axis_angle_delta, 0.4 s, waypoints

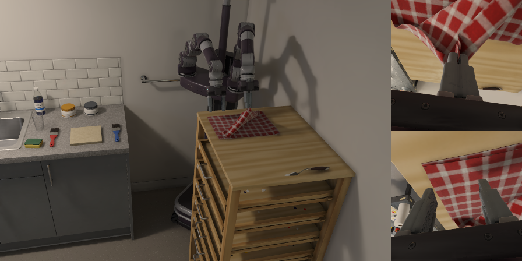R 461 263 435, 27 27 -92, -71 71 0, 61. L 476 443 520, 33 29 -90, -67 74 -1, 3. Camera 1979 1026 1334, -74 -43 -52, -53 85 5

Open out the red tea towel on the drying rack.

right position: 1.1 0.9 -3.1; rotation: 0.77 -0.64 0.03 0.3
left position: 0.0 0.0 0.0; gripper: 0.5
